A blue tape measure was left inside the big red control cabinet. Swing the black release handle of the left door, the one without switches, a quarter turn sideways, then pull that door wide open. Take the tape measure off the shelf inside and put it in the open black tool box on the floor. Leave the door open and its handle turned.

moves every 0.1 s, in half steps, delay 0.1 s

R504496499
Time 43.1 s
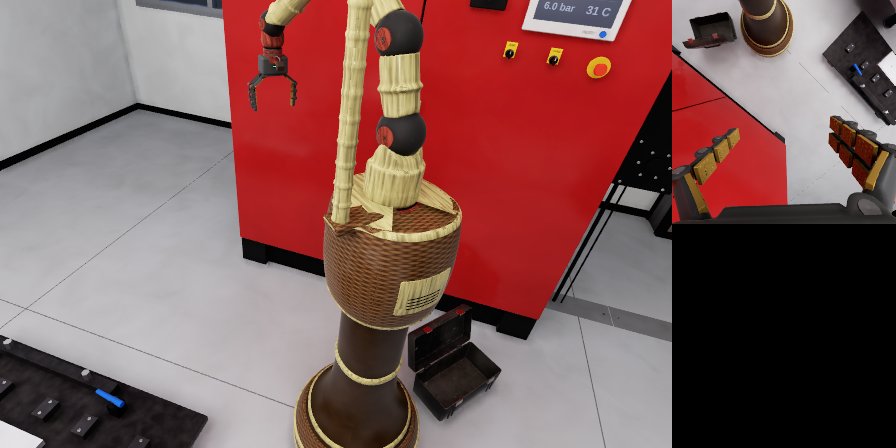C536 R451635608500600500410500456132e511514538

R504500499
R503510497e494520508
R503522497e494534508
R503534497e494544508
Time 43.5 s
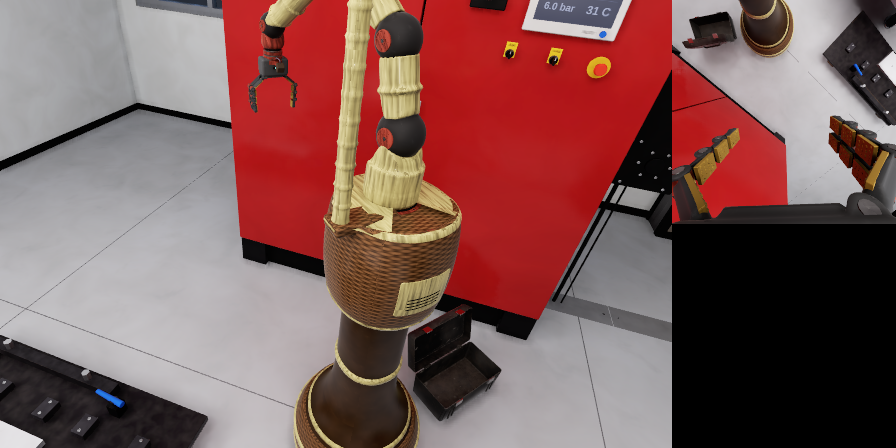C536 R451637608500600500410500456132e511515538

R503542500e492548509
R503548500e491552511
R503546500e492550509
R504540499e494548508
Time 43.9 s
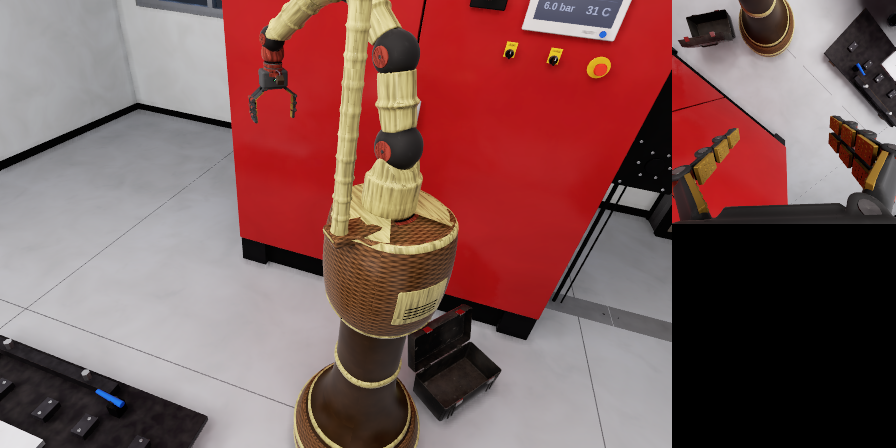C536 R451647609500600500410500456132e510524538

R505536496e495546507
R505534496e495546507
R504534499e494546508
R503536500e494546508
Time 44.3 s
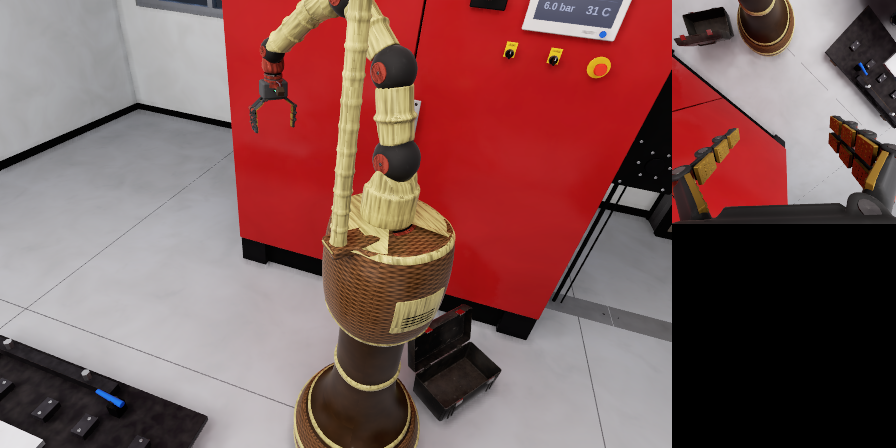C536 R451656608500600500410500456132e510533538

R503536500e494546508
R502538499e494546508
R503534497e494544508
R503532497e495542507
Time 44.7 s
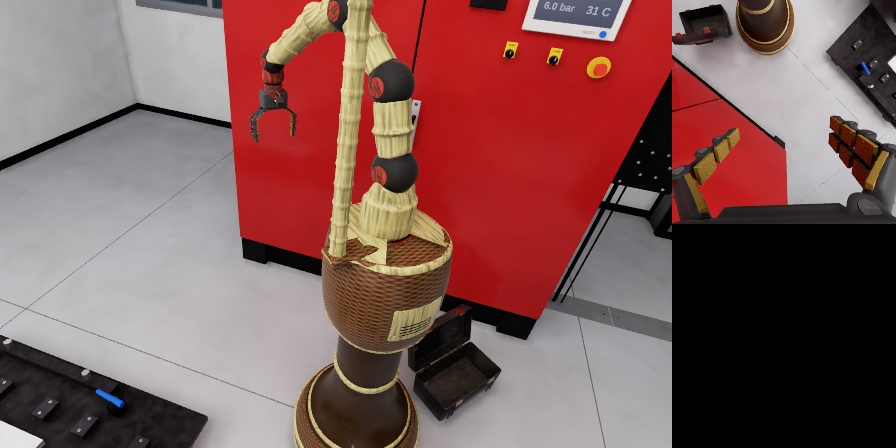C536 R451665608500600500410500456132e510542538

R504532499e495542507
R504534499e494544508
R503528500e495542507
R503516500e497534503
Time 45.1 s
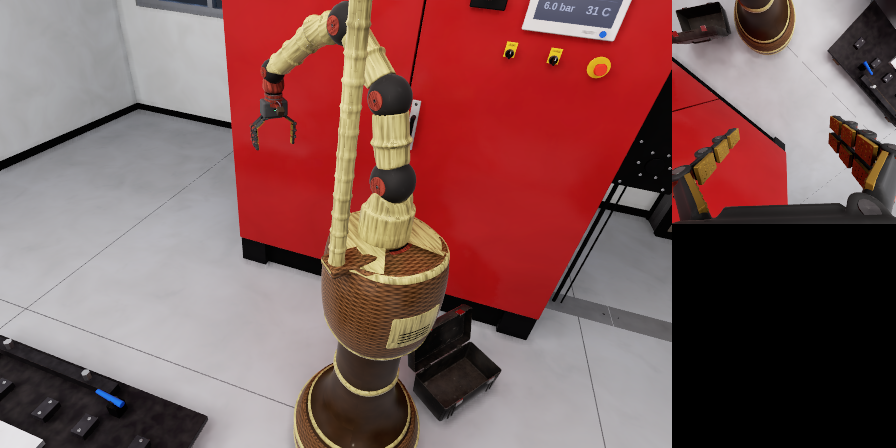C536 R451673608500600500410500456132e510550538

hold
hold
hold
hold
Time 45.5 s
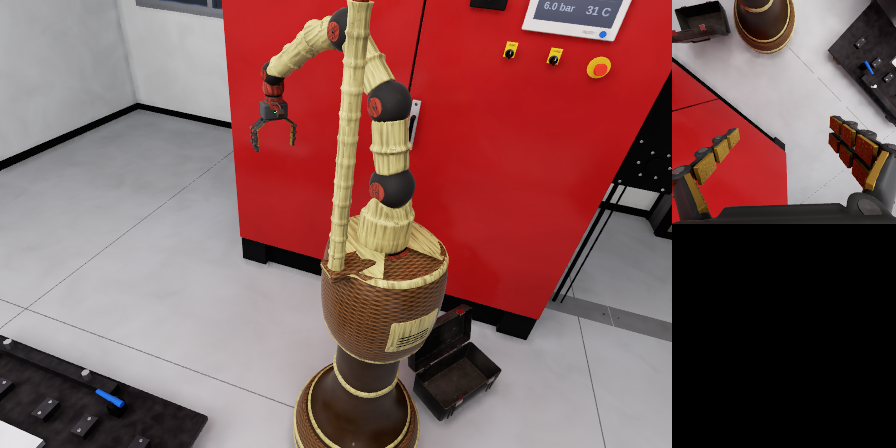C536 R451674608500600500410500456132e511554538

hold
R529498515505504506460
R558498529511506509460
R582498539515510511460
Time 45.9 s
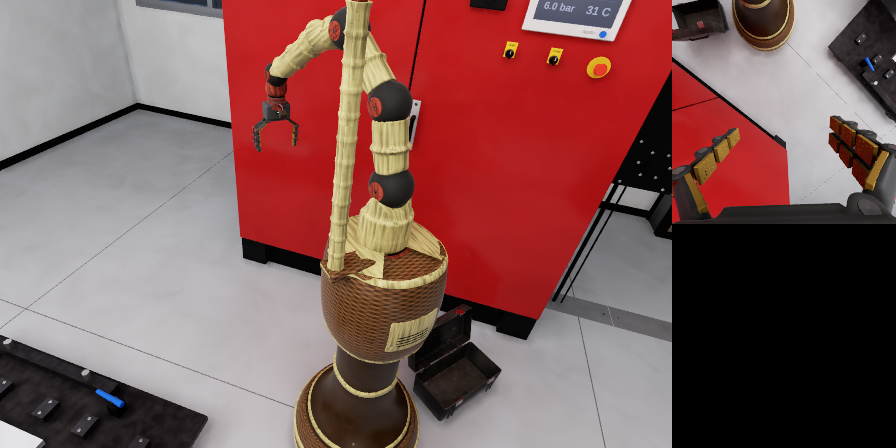C536 R454674611497600503409499458132e512553537

R591498546518512514500
R593500549520512514460
R592500550521512511460
R592500550521512511460
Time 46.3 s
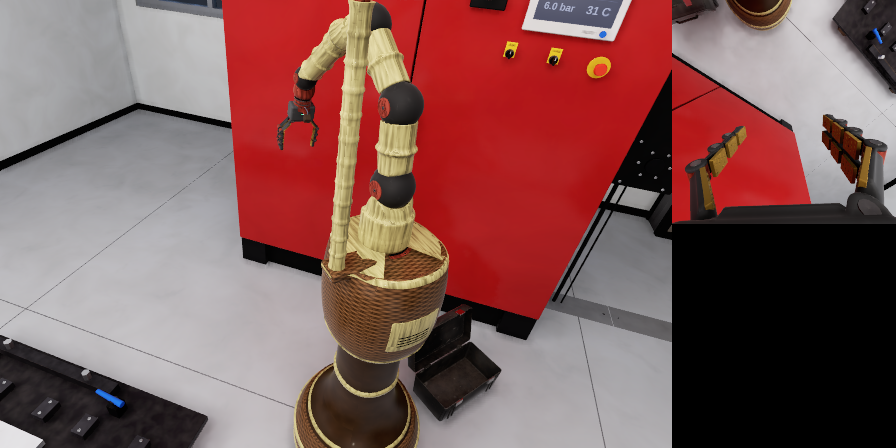C536 R474675621488598517407494465112e524549534

R593500549521512511460
R595500547522514510460
R596498549524516509466
R597498548527516506500
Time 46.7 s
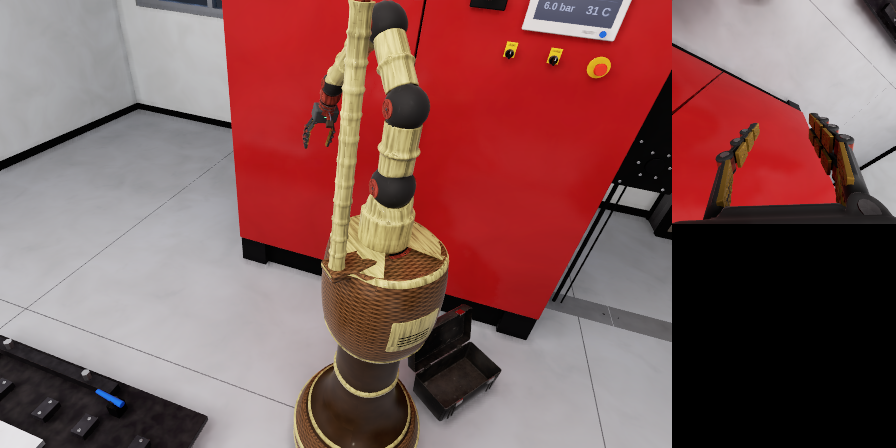C536 R494675632482593533404491473076e534548531

R597498548527518503500
R596498546525520502500
R596496546527520500500
R598496545530520498500
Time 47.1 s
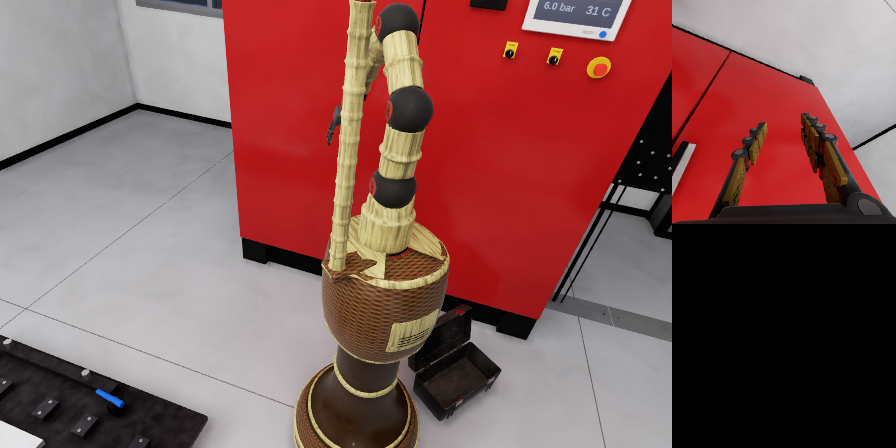C536 R515675643485584552402491485055e540548529

R599496543529522496500
R602496544529524496500
R605496544527524495500
R603496542527524495500
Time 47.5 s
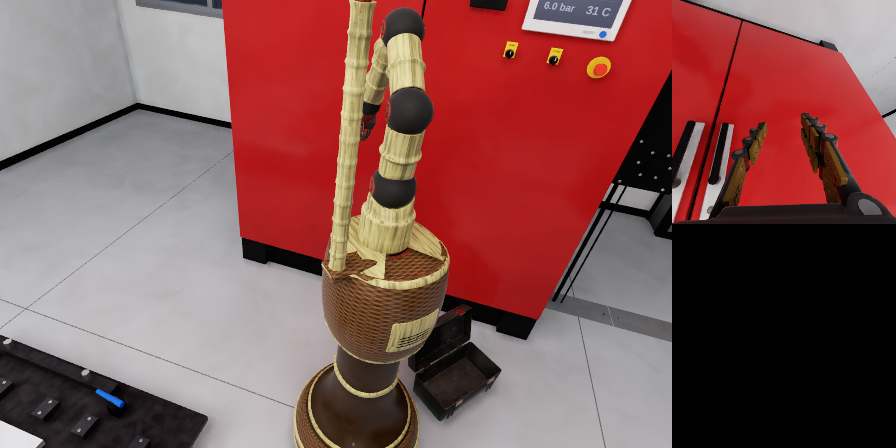C536 R536675653496572570400495500055e544551530

R597494540526524493500
R587492536525526492500
R577488533522526492500
R565490528517522493500
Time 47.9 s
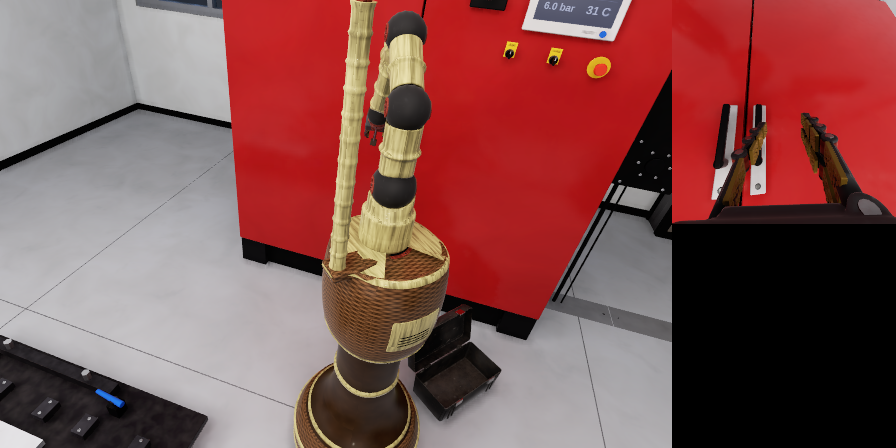C536 R556673662513558581402498518055e547553537

R552490523515520492500
R543490518513518494500
R533492514509514495500
R517494507506508498500
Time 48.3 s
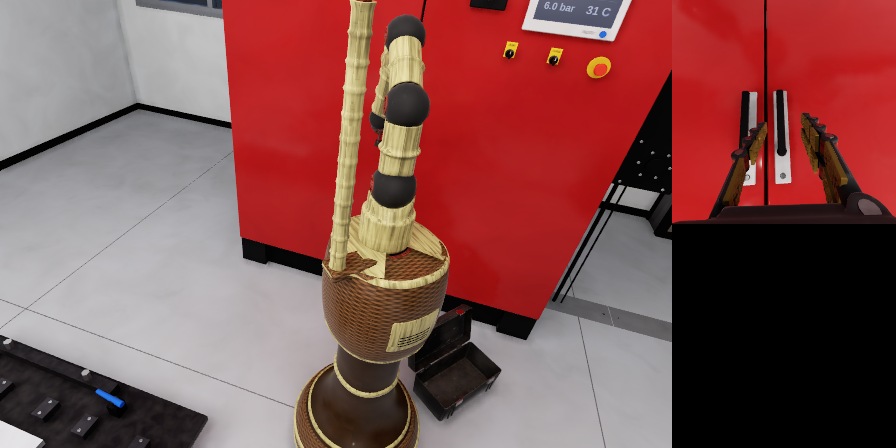C536 R567672667527548583405499531055e548556543

hold
hold
R499496496
R500498500
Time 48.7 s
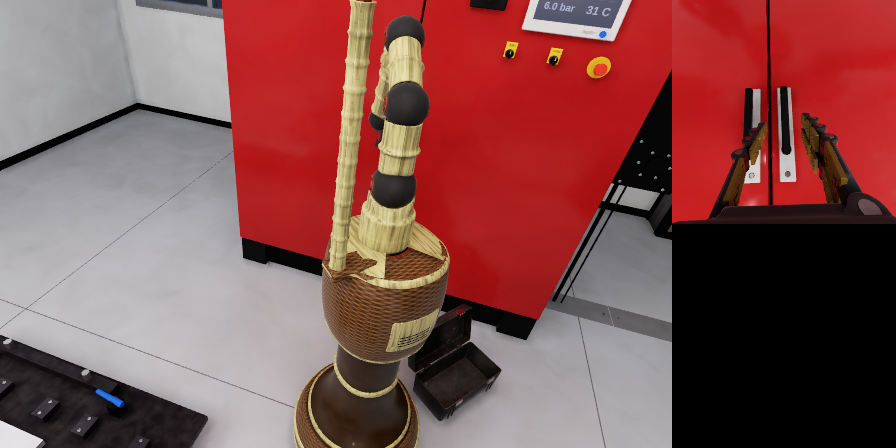C536 R569672668529547583406499533055e548557545

R506506516
R512516535500500500483
R515522548
R515522548500498500500
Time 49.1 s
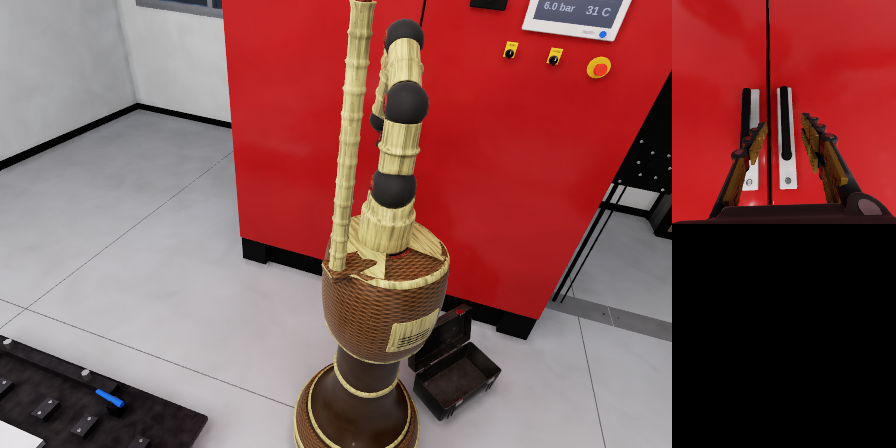C536 R570675673529547583406500533055e549559549

R514516541
R513512533
R511510528502500499500
R507508523
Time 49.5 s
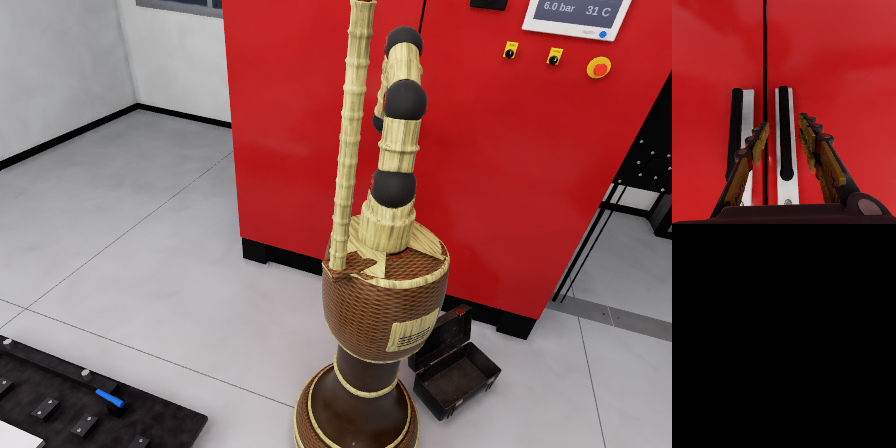C536 R574679683528547583405500532045e551565557

R503502513
hold
hold
R499496496500500500462
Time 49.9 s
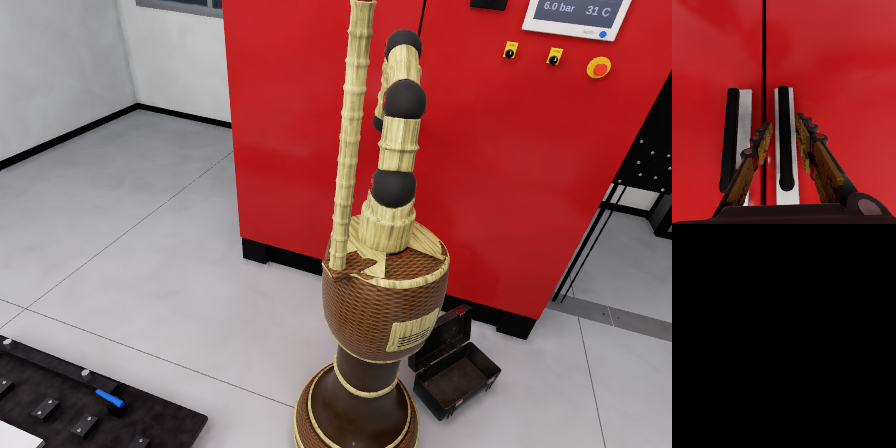C536 R575681686529547583405500532038e551568560

hold
R499496498
hold
hold
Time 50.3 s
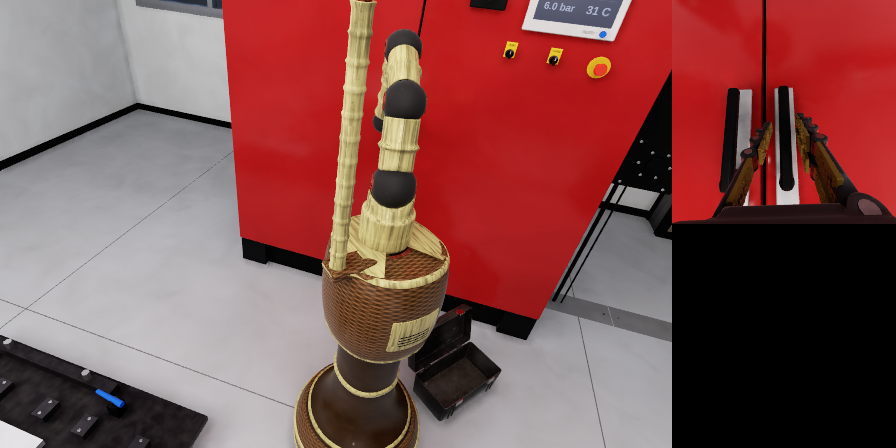C536 R575681686529547583405500532038e551568560

hold
hold
hold
hold
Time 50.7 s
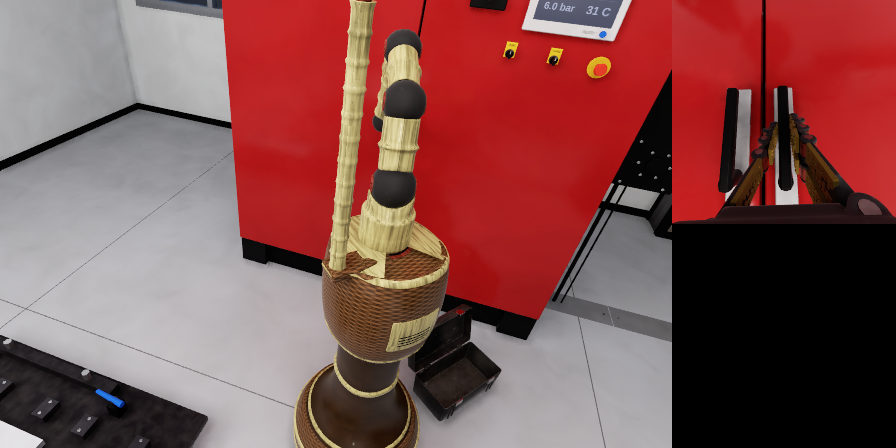C536 R574681686529547583405500532018e551568560

hold
hold
hold
R493496498505500512500
R487496501508500525500
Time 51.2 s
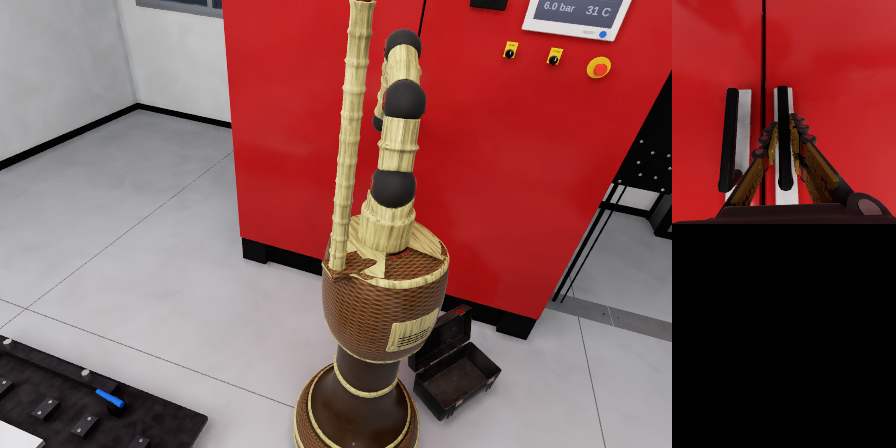C536 R574681686529547583405500532018e551568560

R481494503511500533500
R479492503513500536500
R479490503513500539500
R479488503513500539500
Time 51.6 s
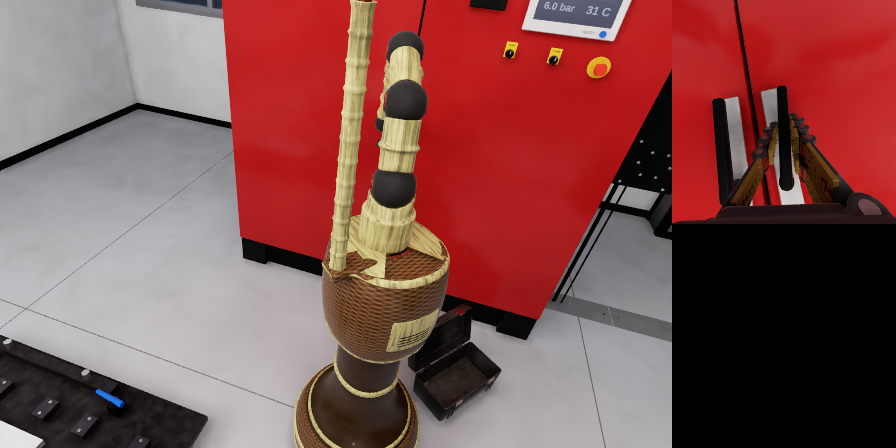C536 R571680687519546587408479532018e553569559

R480488502512500538500
R481486503513500536500
R481484503512500538500
R483482502512500538500
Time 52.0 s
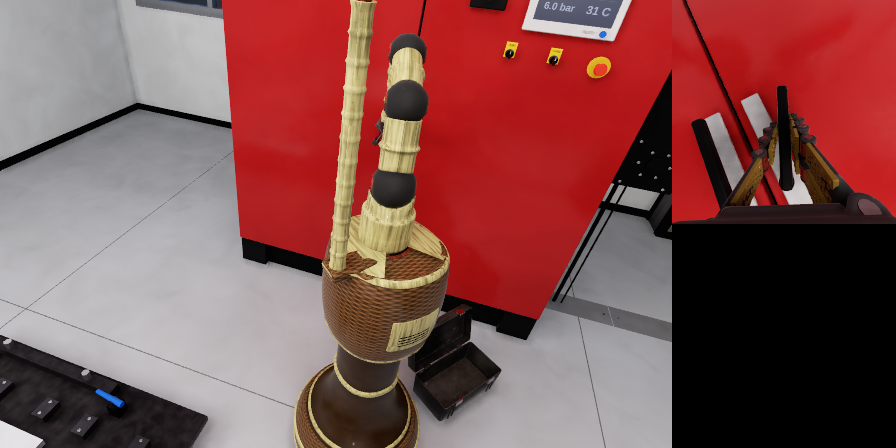C536 R567679688507541591416453528018e555570558

R483482502512500538500
R484480500513500539500
R486480502513500536500
R487478501513500536500
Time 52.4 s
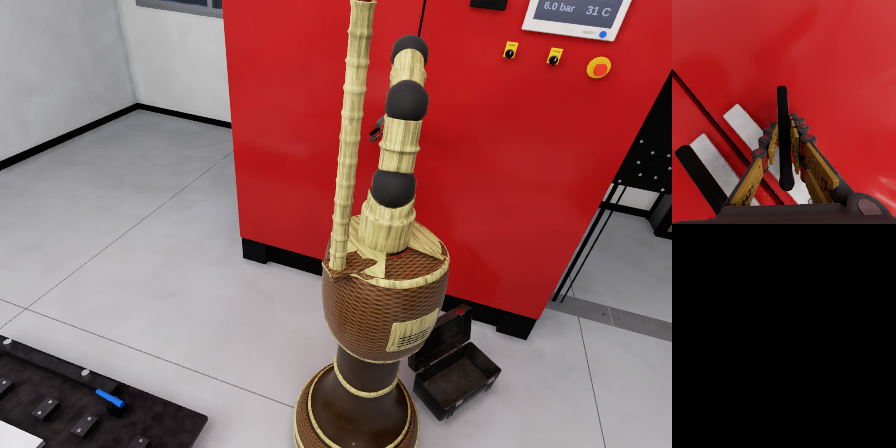C536 R563676689497534594432430523018e557571558

R490476501512500538500
R490476501513502539500
R492476499513502539500
R494476500513500536500
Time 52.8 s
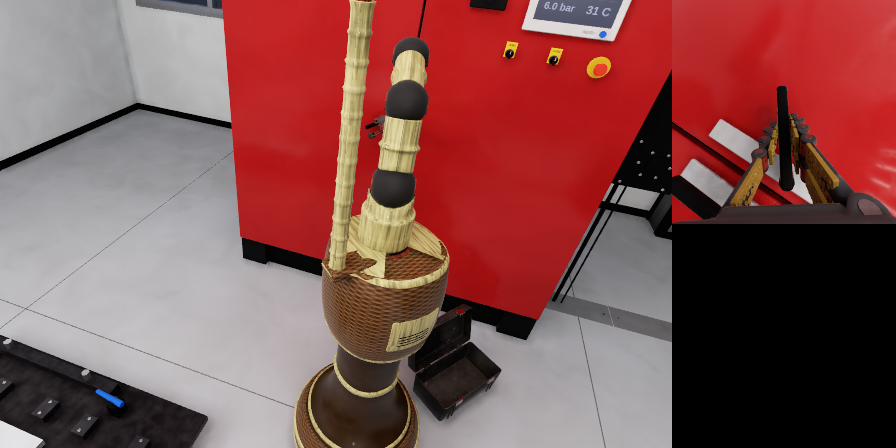C536 R560672690490524597452414516018e558572560

R496474498513500536500
R496474498513502536500
R499474498513502536500
R500476497512502535500
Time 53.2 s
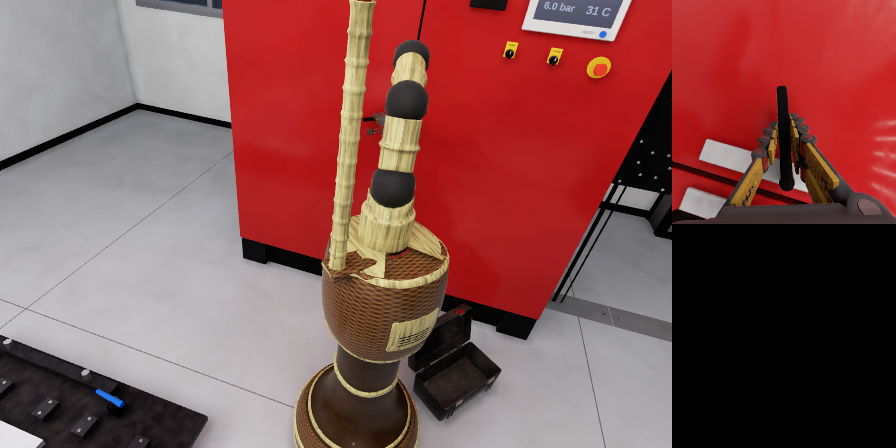C536 R559668691485512598476403508018e559575562

R503478497511502530500
R503482497510500526500
R505486496506500516500
hold
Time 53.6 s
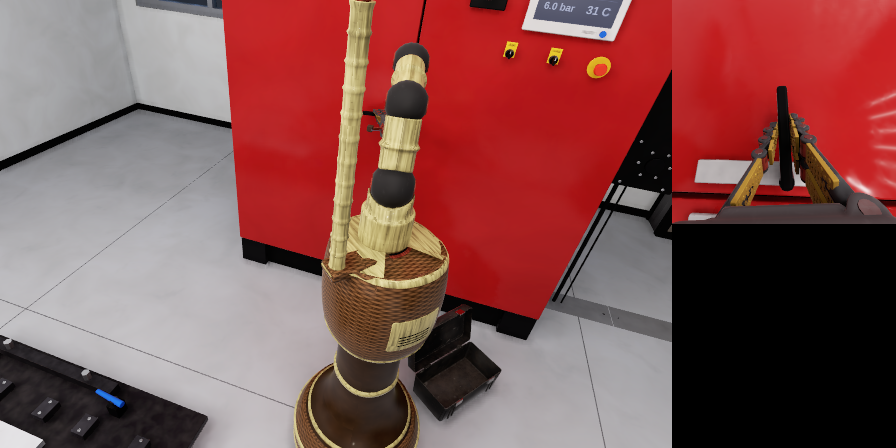C536 R558664691483502599496400501018e560577563

R505494496501502504500
hold
R505496496
R503496492
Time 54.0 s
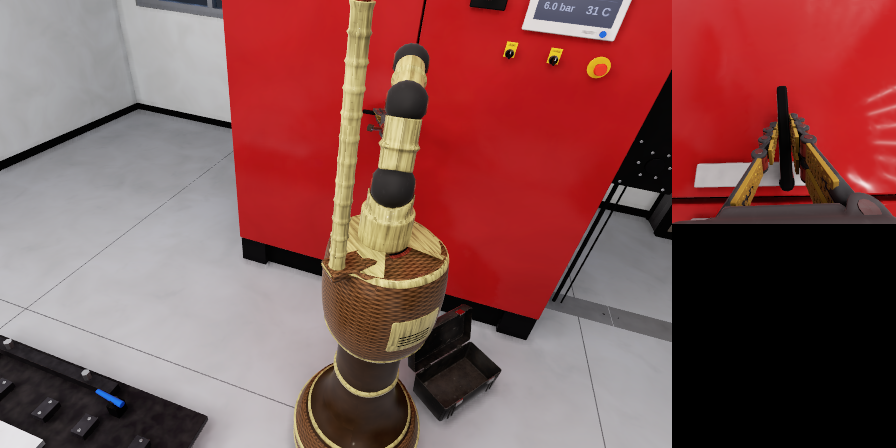C536 R558664691483501599499400500018e560577563

R496496474
R486496451501504502500
R473496423501506502500
R462496405500508503500
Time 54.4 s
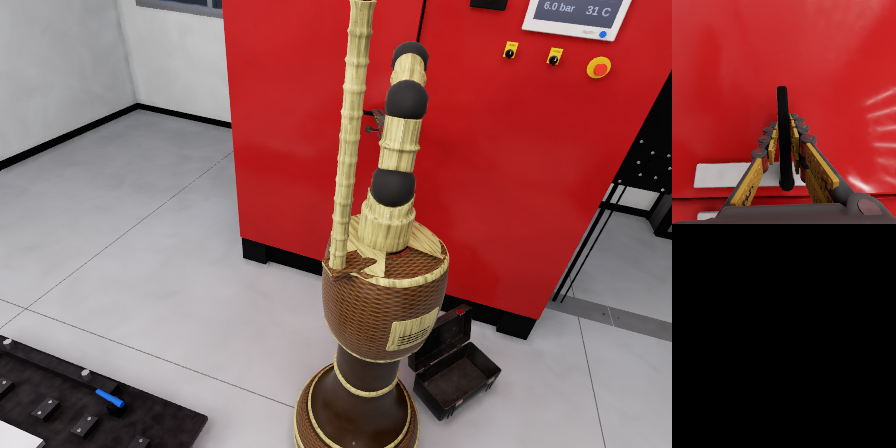C536 R556664686486500599499400500018e558575561

R456496398500508503500
R453498400501510502500
R452498406500510500500
R451498410500510500500
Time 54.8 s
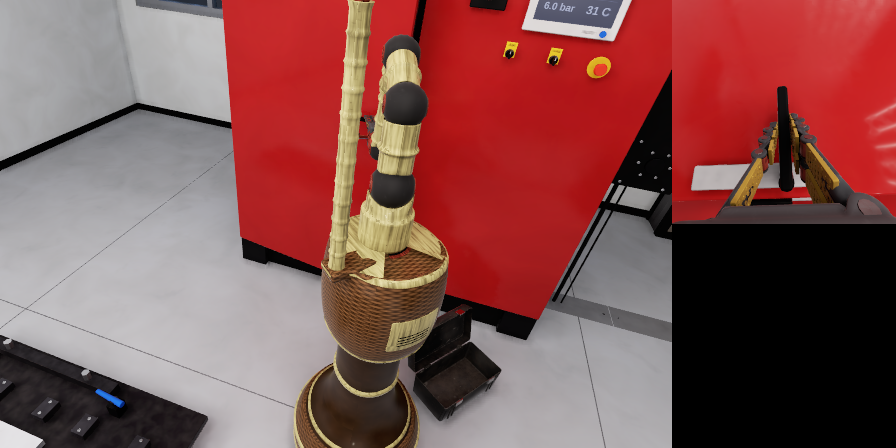C536 R544664664494499600500400499018e550570551

R448498410500510500500
R444498408500510500500
R439498410500508500500
R438498411500508500500
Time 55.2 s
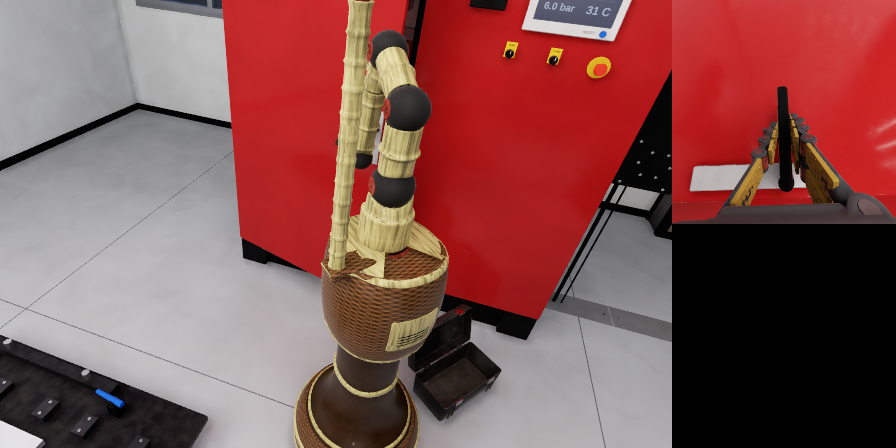C536 R531664645503499600500400499018e539566542

R435498413500508500500
R433498415500508500500
R430498417499508498500
R429498422499508498500
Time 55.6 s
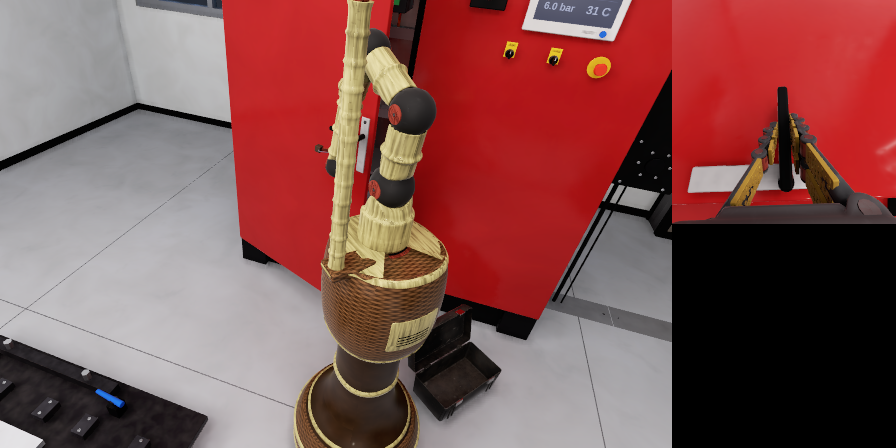C536 R516664626511500599500400500018e526564532

R426498424500506500500
R425498427502506499500
R422498430502508499500
R421498434500508500500
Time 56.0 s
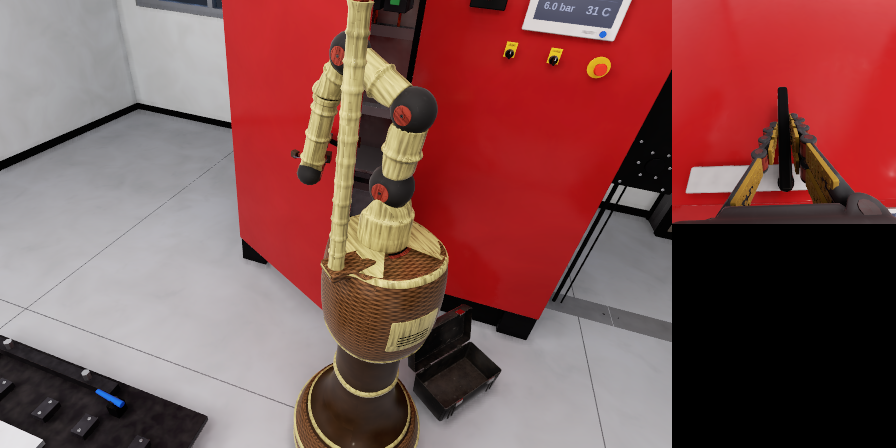C536 R498664610519500598500400500018e513564523

R418498436500506500500
R416498438500506500500
R415498442502508499500
R412498445502508499500
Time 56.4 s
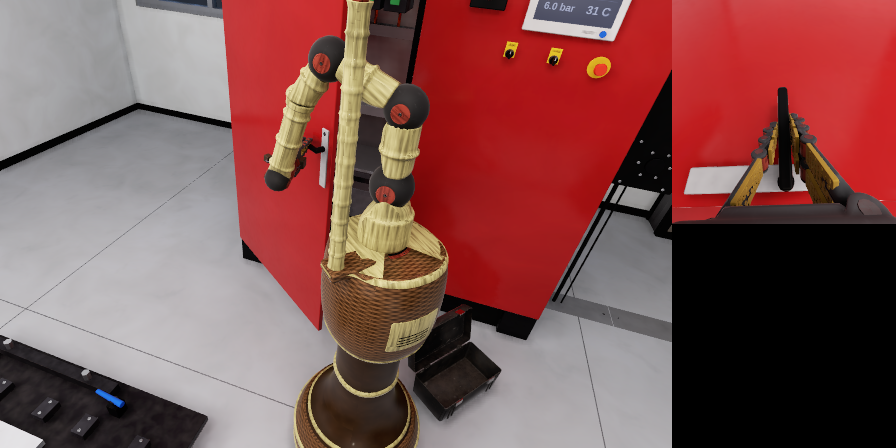C536 R478664596527500596500400500018e500567514

R409498447500506500500
R407498451500506500500
R405500453500508500500
R404500457499508498500
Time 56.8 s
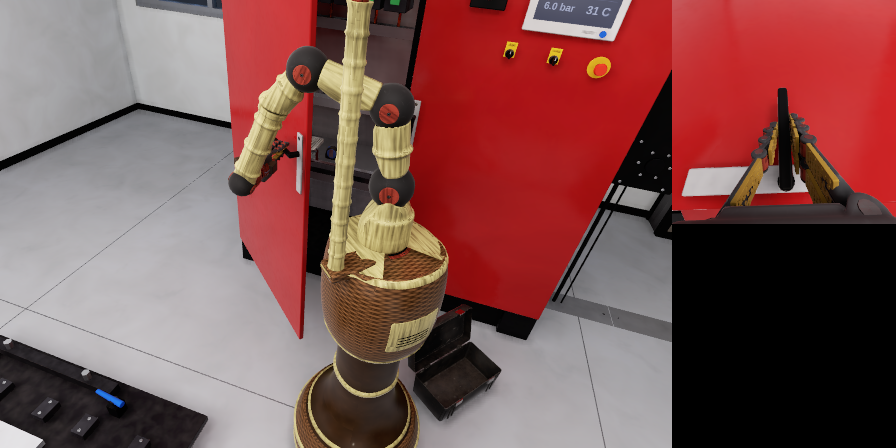C536 R458664585535500594500400500018e487573508

R401500459499506498500
R400500462500506500500
R399500466500506500500
R399500469499506498500
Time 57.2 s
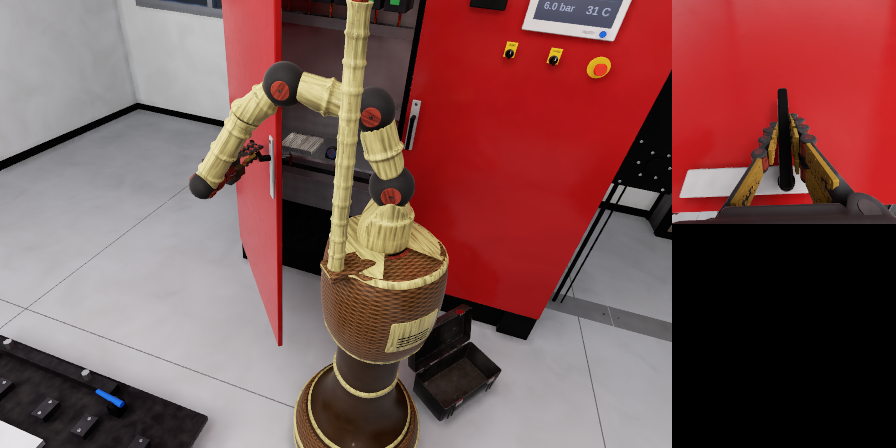C536 R435664576543499590500400499018e473582504

R403500474499506498500
R408500477500504500500
R420500482500504500500
R433500487498502501500
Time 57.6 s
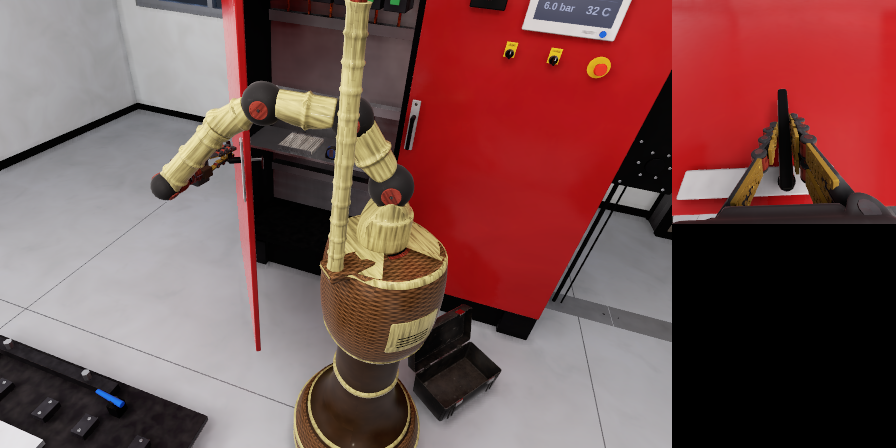C536 R413664570549499587500400499018e460594502

R447500491498502501500
R461500495
R480502496500500500500
Re483508499
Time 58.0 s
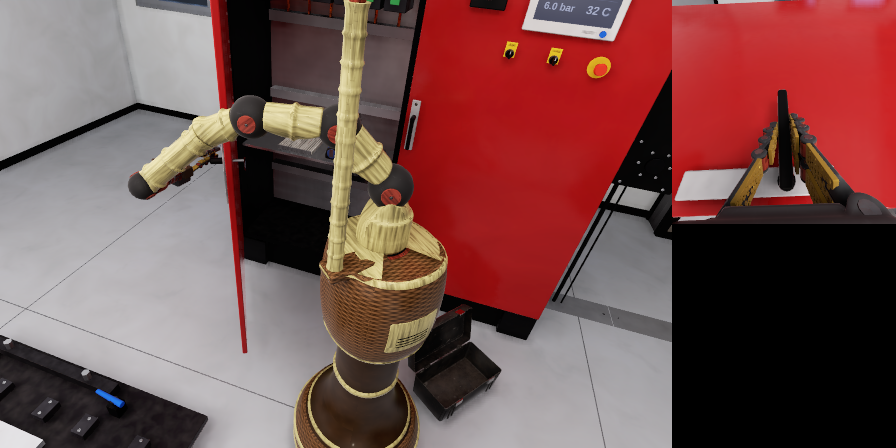C536 R402664568552499585500400499018e453603502

hold
hold
R504500502500498500540
R503500500500500500540
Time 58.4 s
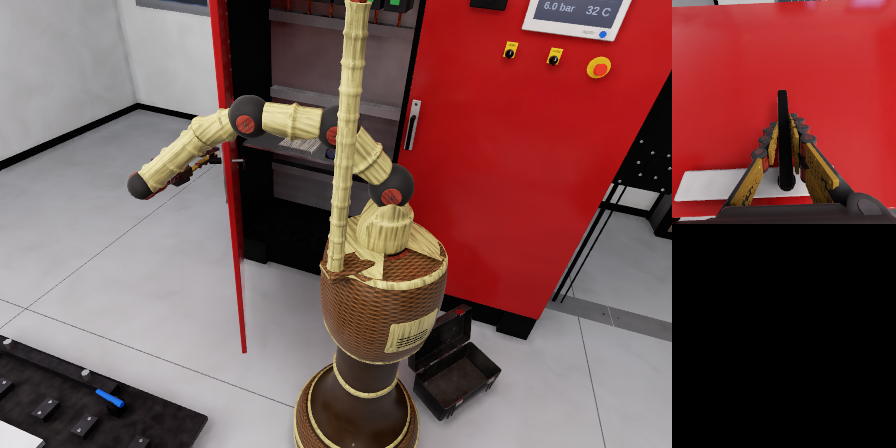C536 R402664568552499586500400499018e452603502

R503500500500500500540
R503500500499500498540
R503500500499500498540
R503498497500500500538
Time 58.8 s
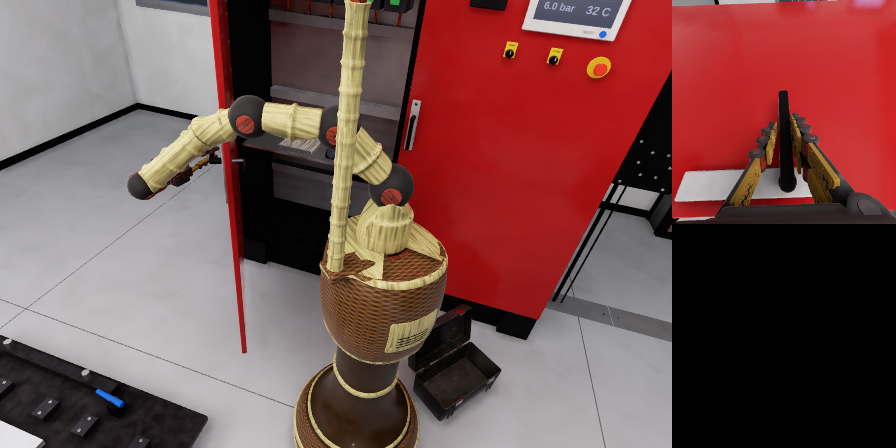C536 R402664569552499585499400500026e452603502

hold
hold
R504496499
hold
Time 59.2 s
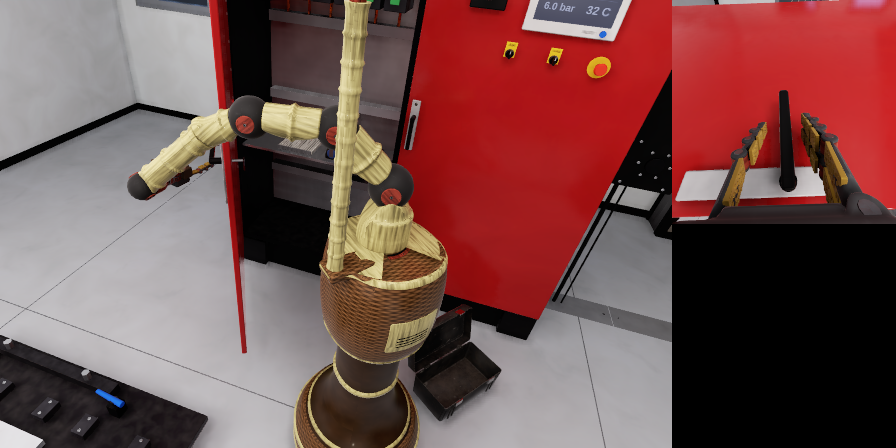C536 R402664568552499585499400500060e452603502

R503496495498498501500
R505496469494494502500
R508494442488490505500
R508492440479490510500
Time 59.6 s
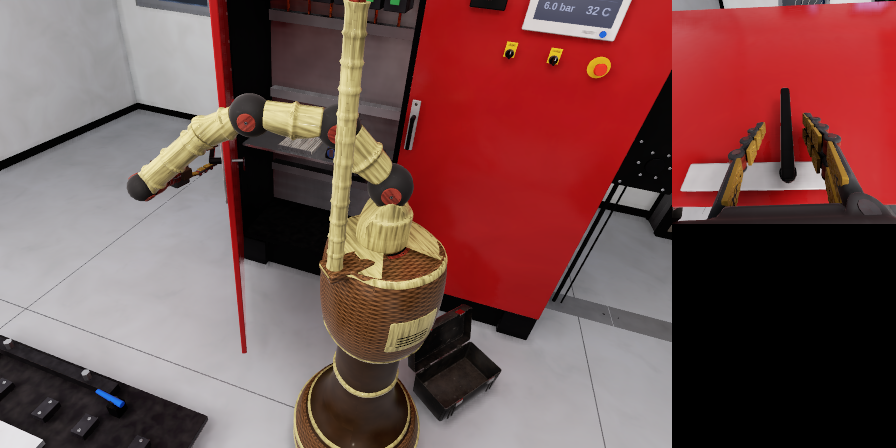C536 R402665564549503587500400503061e453601500

R509492452471492512500
R508492458467494513500
R507492454464496513500
R506490447464496513500
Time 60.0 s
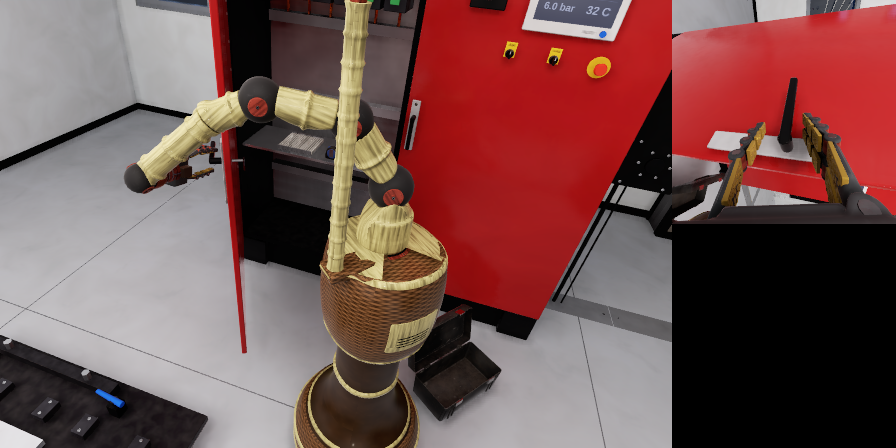C536 R403664553542525587508403524061e460588493

R510488441465494512500
R516486436465494512500
R520484435465494512500
R531480438467490513500
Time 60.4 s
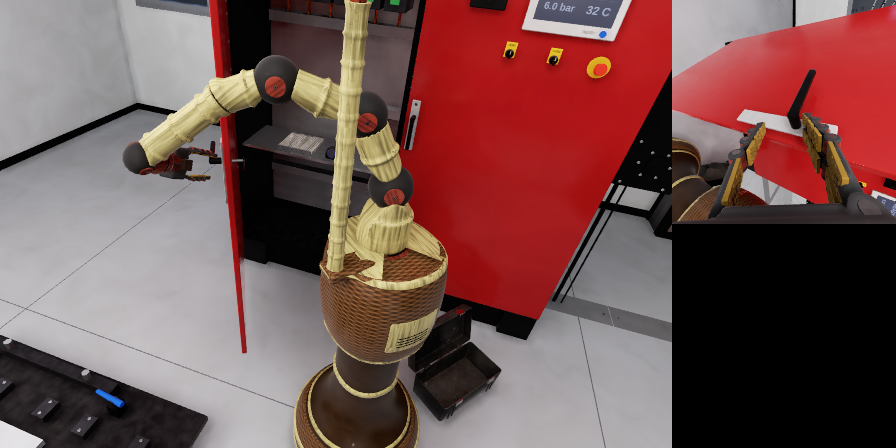C536 R405662540534550579514414549061e471575490

R548478445468488512500
R572470458472484514500
R590466472478480517500
R598462497482476519500
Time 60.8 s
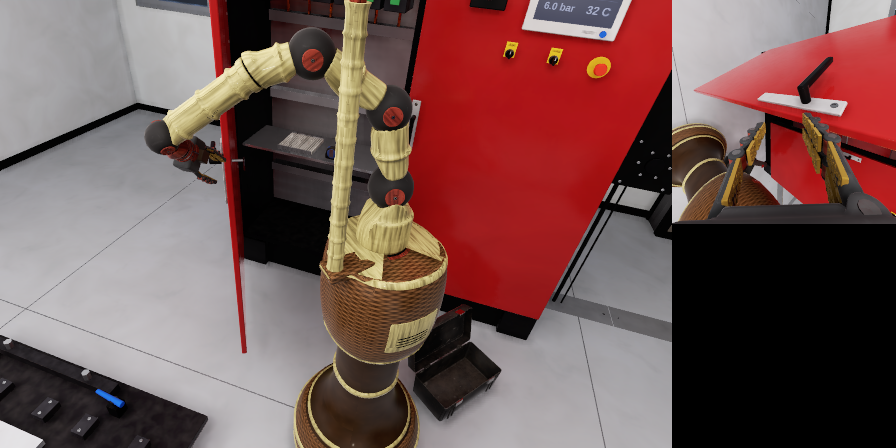C536 R416657529519569570516428567061e491559489

R594460519487474519500
R572462546492474518500
R545466564496472517500
R516472576500472516500
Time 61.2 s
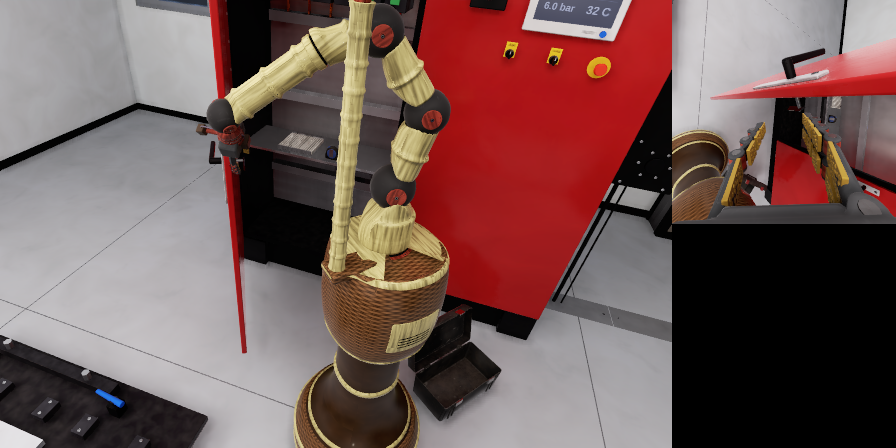C536 R434650536493575565510435576061e525545492

R495474576503472516500
R479476567505476514500
R471480555506478513500
R469484543505482512500
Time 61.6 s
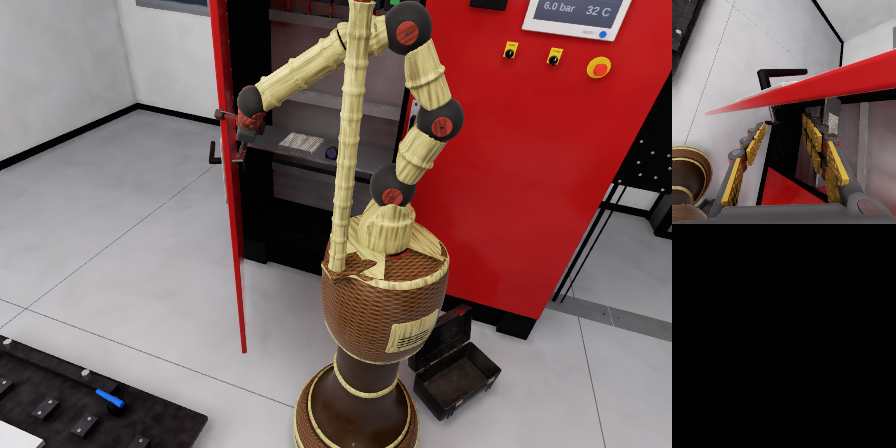C536 R432645551472572563502435576061e541543494

R471486533504486510500
R485488519502492506500
R497494505
hold
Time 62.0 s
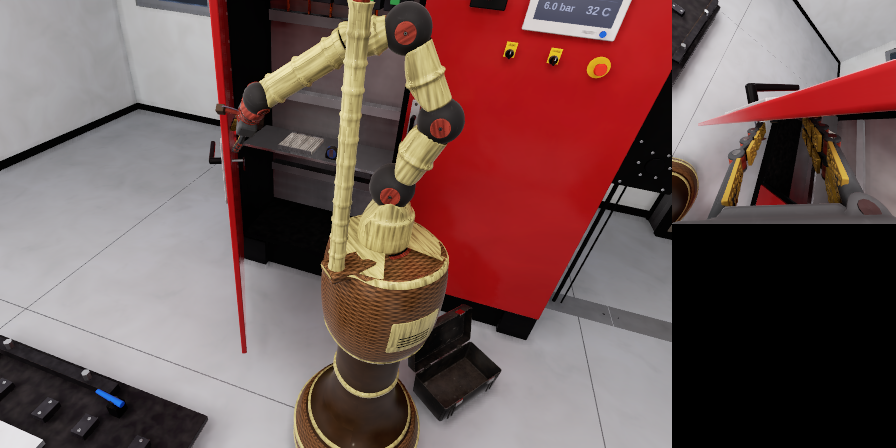C536 R427643558463570561499434575061e542543495

hold
hold
R503496500
R504494502
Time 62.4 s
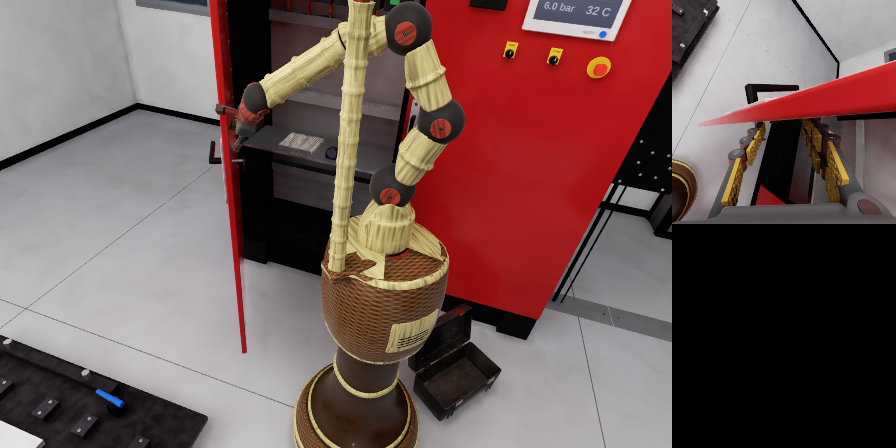C536 R427643557463569562499433575061e541543495

R506492500
hold
hold
hold
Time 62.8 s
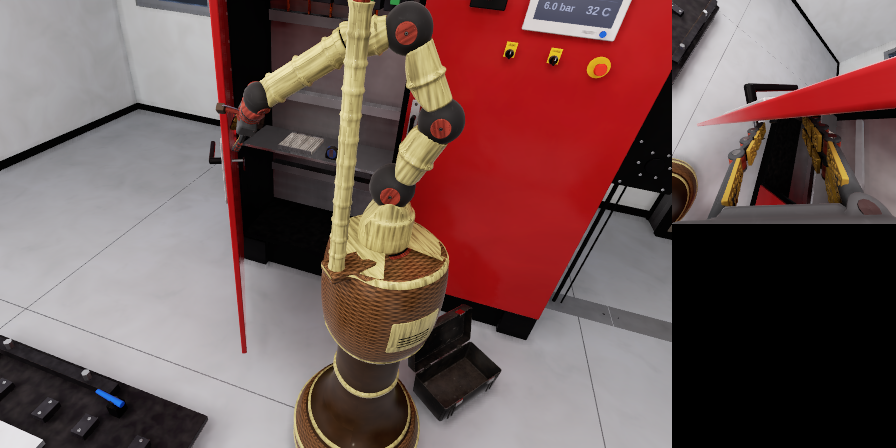C536 R427643558463569562499433575061e542543495

R483496496501496502500
R462496493503494503500
R441496490502490506500
R431498488502490506500
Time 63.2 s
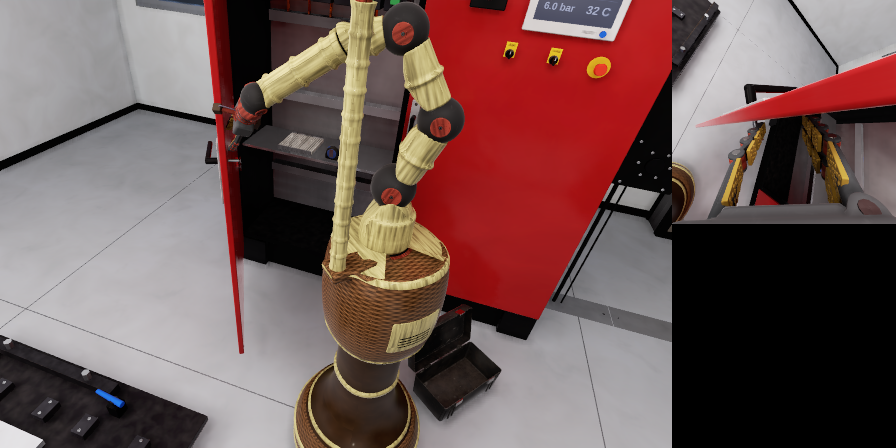C536 R422643557460568561498433574060e539544495

R423498485502490506500
R417496485505490506500
R409494487504490507500
R402494485504490507500
